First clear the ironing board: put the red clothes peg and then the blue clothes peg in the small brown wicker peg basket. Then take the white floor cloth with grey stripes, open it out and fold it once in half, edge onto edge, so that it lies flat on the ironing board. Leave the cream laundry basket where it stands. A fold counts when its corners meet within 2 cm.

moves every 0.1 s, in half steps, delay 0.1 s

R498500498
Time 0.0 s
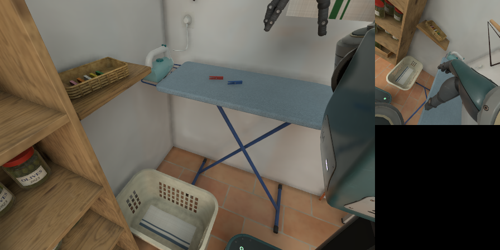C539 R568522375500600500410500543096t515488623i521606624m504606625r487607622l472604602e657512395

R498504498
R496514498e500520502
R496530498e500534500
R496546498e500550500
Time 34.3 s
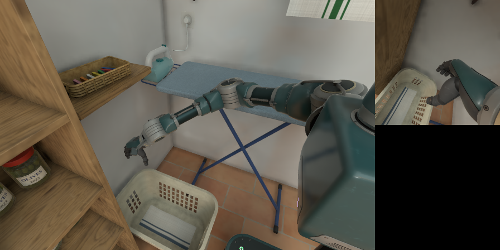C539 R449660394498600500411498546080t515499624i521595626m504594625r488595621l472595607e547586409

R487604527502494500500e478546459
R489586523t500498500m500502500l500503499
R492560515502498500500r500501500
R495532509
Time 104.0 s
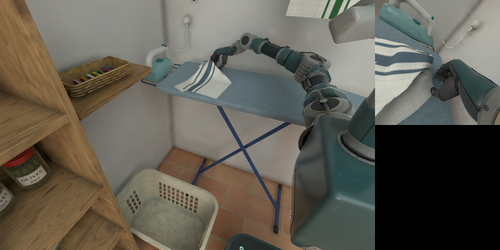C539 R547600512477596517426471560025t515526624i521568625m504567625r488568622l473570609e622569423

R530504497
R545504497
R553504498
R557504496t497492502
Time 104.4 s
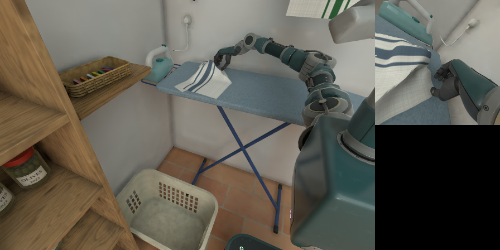C539 R553600512477596518426471560026t515526624i521568625m504567625r488568622l473570609e625567421

R555504492502500498500
R555504490
R554504488
R554504486
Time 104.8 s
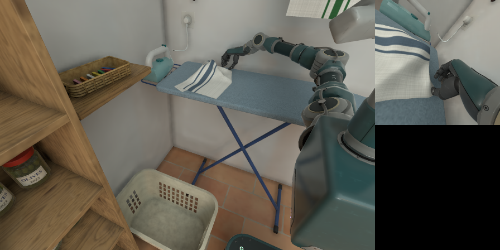C539 R563600511477595519426470560025t515527625i521568625m504567625r488568622l473570609e632562418

R554504484
R554504482t497490500
R553504480
R553502480
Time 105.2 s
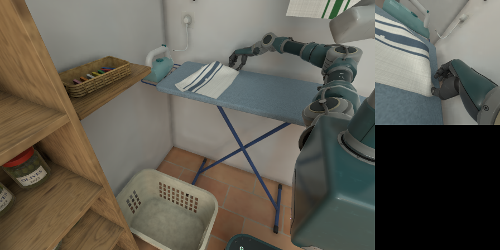C539 R574600509477595519426470560025t514527625i521568625m504567625r488568622l473570609e638558414

R544502483t498491501
R534502486
R521504490t499493501
Rt500493501
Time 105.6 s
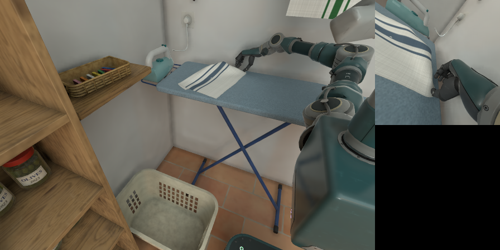C539 R581600506477595519426470560027t513525624i521568625m504567625r488568622l473570609e643556410

Rt500493501
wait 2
Rt500493501
R500496498500500500500
R498490496t500494501
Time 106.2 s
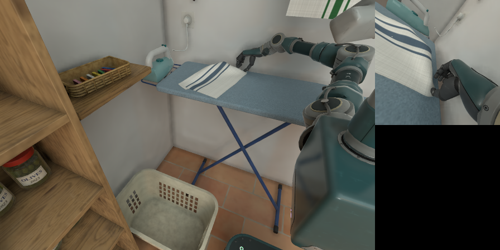C539 R582600506477595519426470560027t514525624i521568625m504567625r488568622l473570609e644556409

R494478495500498498500
R483454494t500498500
R464436500500498502500t501504499
R435446509495496507500t501506499
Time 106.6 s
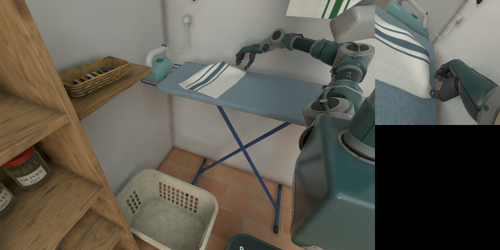C539 R580594506478596519425471560032t514520625i521568625m504567625r488568622l473570609e643555410

R411466520493494511500
R399482525490492513500t500503500
R399486521490494513500
R408490510493502507500
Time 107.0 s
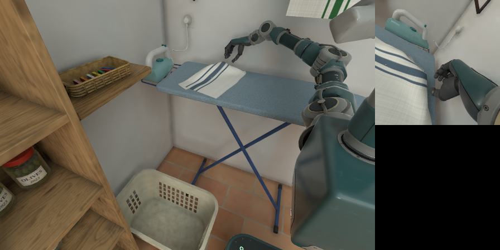C539 R562587510470595512425469558026t515526625i521568625m504567625r488568622l473570609e632561418

R420492497494512499500t500502500
R435494485497522492500t500501500i500499500
R446496478498528486500t500501500i500499500r500499500l500498500
R455500473500532484500l500499500
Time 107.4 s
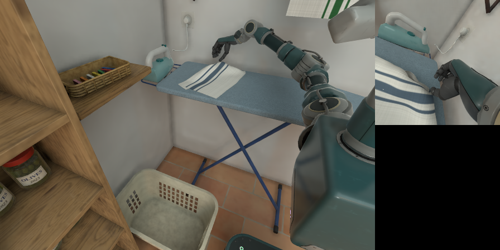C539 R546586510473596511431473567025t515527625i521567625m504567625r488567622l473570609e620569423

R457500473500534484500
R461502473500532484500
R464500478498526486500
R476500483499518490500r500501500
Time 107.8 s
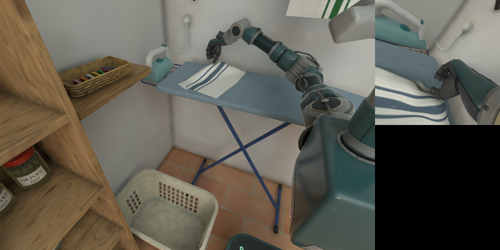C539 R538587505487598514444481581024t515527625i521567625m504567625r488567622l473569609e616571425

R485498488499512494500
hold
hold
hold
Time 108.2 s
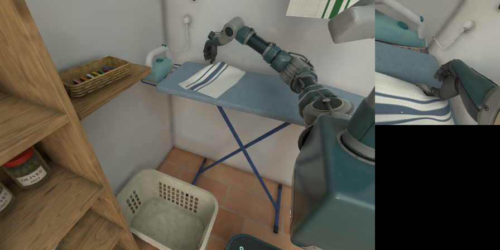C539 R535587503492599514450484585024t515527625i521567625m504567625r488568622l473569609e611573426

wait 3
R500498498
hold
R500498498
hold
hold
R500506496500500498500
R499518494496502498500
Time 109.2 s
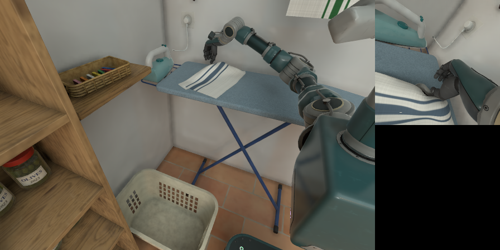C539 R535587504492599514450484585024t515527625i521567625m504567625r488568622l473569609e611573426

R497532494493502495500
R495540493493502495500
R497540494494500497500
R498536496
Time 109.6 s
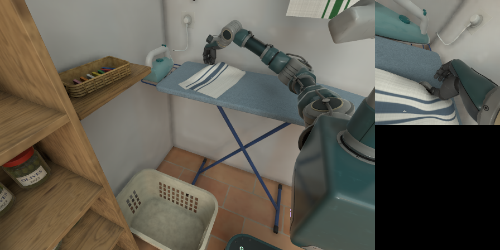C539 R535593503495599510450488586024t515527625i521567625m504567625r488568622l473569609e610574426

R502530496
R502522496
R502512498
hold
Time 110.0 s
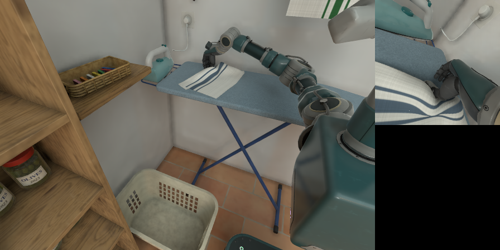C539 R535600503495599509450489586024t515527625i521567625m504567625r488568622l473569609e611575426

R500500498
Rt499503499i500498500m500498500r500497500l500497500
Rt500506500i500495500m500496501r500494500l500495500
Rt500505500l500495500
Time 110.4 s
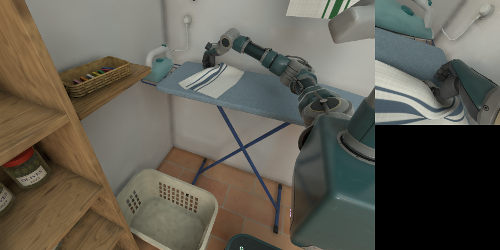C539 R535600503495599509450489586023t515528624i521566625m504567625r488567622l473568609e611575426

Rt500504500i500495500m500495500r500494500l500495500
Rt500505500i500495500m500494500r500494500l500495500
Rt500505500i500495500m500494500r500494500l500495500
Rt500505500i500495500m500495500r500494500l500495500
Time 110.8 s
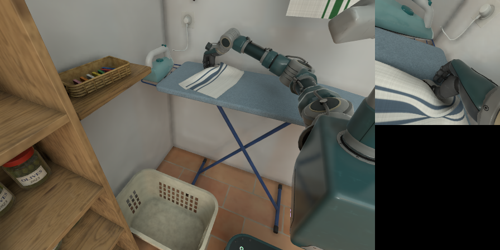C539 R535600503495599509450489586012t515533625i521560625m504561626r488559622l473562609e611575426

Rt500506500i500495500m500494500r500494500l500495500
Rt500506500i500494500m500494500r500494499l500495500
Rt500508499i500493499m500494499r500494499l500494500
Rt500505499i500492499m500493499r500495499l500494500
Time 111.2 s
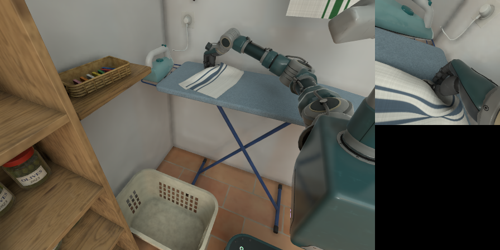C539 R535600503495599509450489586004t515535626i521556626m504554626r487552622l473555609e611575426

Rt500507498m500496499
Rt500514496i499494498m501497498
Rt501521493i498491496m501496497
Rt502526491i498489495m501495497
hold
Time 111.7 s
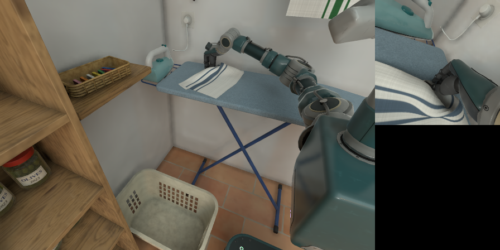C539 R534600503495599509450489586000t515537626i521553626m504551625r487548622l473549609e611575426

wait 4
R500496496
R500482496e498484500
R500464498e498466500
R502450498e498452500
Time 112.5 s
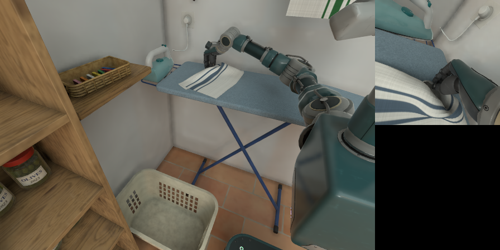C539 R535598503495599509450490586000t515538626i520554626m504551626r487548622l473549609e611574426

R500450496e498454500
R500460496e496464502
R500478496e498476502
Re496496502
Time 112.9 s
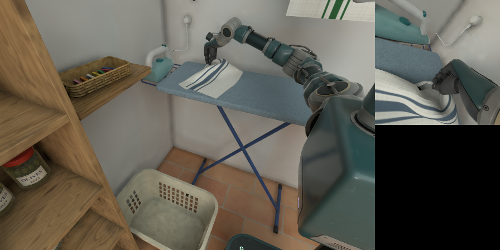C539 R534589503495599509450489586000t515538626i520554626m504551626r487548622l473549609e611564426

hold
hold
hold
hold
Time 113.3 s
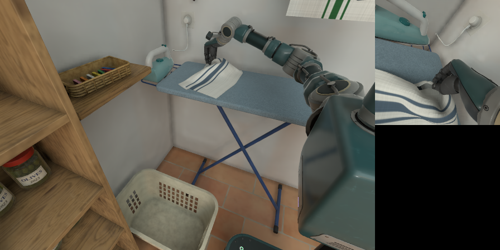C539 R534589503495599509450489586000t515538626i520554626m504551626r487548622l473549609e611564426

hold
R500490502502504500500
R499482508504508500500
R498470516506514503500
R496462522507520505500
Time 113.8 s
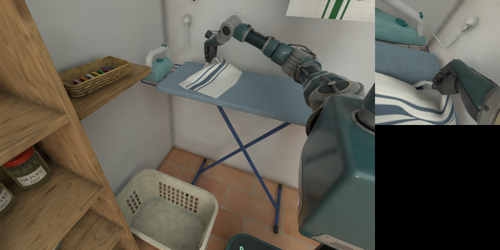C539 R534587504495599511453488588000t515538626i520554626m504551626r487548622l473549609e610564426

R494464532509526505500
R494472538512528503500
R493484545514530504500
R493494547516530504500
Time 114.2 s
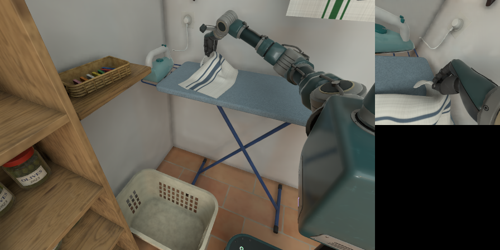C539 R533581512494598518470481593000t515538626i520554626m504551626r487548622l473549609e603565427

R493502545516528502500
R493504542514524502500
R495504530512518501500
R498502518508512501500
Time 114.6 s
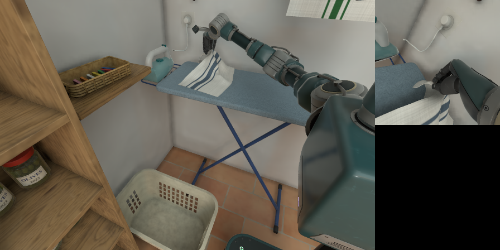C539 R531581522497596528488472595000t515538626i520554626m504551626r487548622l473549609e593567428

R501500506
R502498500502502500500
hold
hold
hold
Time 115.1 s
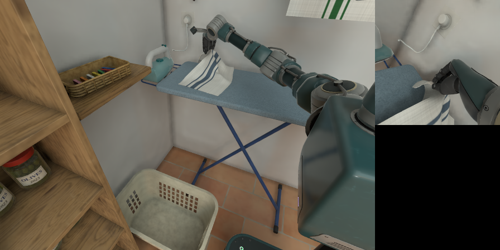C539 R531582524498595531492469595000t515538626i520554626m504551626r487548622l473549609e590567428

R502498498502504502500
R504502500504508504500
R507506505505514507500
R509510509509520509500
R511516509511528511500
